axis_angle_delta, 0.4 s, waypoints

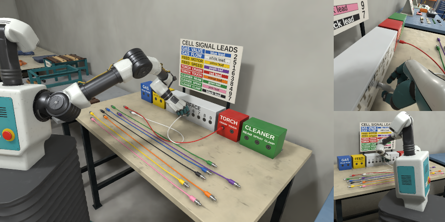R 480 -632 54, 38 -32 -87, -65 -76 0, 9, tips 16 32 123, 15 68 126, 7 45 65, -10 42 58, -22 41 53. Base. Camera -652 -670 587, 90 11 -42, 13 -99 1

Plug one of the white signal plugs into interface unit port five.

position: -0.2 0.0 0.0; gripper: 1.3; thumb: -0.1 -0.5 0.1; index: 0.0 -0.2 0.0; middle: 0.0 0.0 0.7; ring: 0.0 -0.2 0.8; little: 0.1 -0.2 0.6
base: 0.0 0.0 0.0
